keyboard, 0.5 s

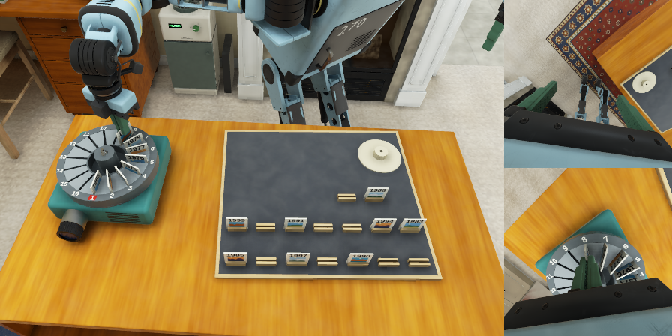R -315 678 636, 0 100 0, 89 0 -45, 2. L 605 534 802, 0 100 0, -83 0 -56, 110. Base. Camera 818, 0 80 60, 100 0 0

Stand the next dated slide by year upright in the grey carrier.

R> f12 x2
